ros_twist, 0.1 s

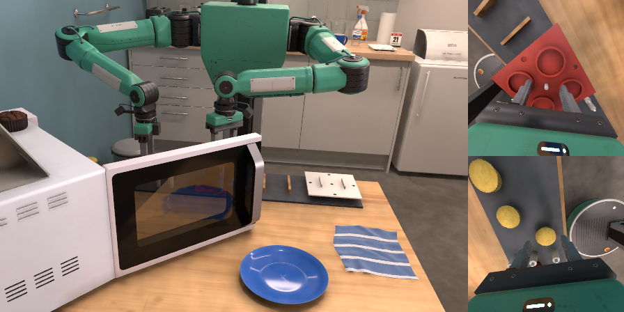R 475 -281 67, -1 1 -100, -100 -1 1, 62. L 514 -25 123, 1 -1 -100, 69 -72 1, 58. Base. Camera 1708 94 634, -91 -7 -41, -9 100 4

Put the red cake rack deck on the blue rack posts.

right_twist: {linear: {x: 0.000, y: 0.000, z: 0.000}, angular: {x: 0.00, y: 0.00, z: 0.00}}
right_gripper: {position: 0.062}
left_twist: {linear: {x: -0.002, y: 0.000, z: -0.025}, angular: {x: 0.00, y: 0.00, z: 0.00}}
left_gripper: {position: 0.048}
cmd_vel: {linear: {x: 0.000, y: 0.000}, angular: {z: 0.00}}
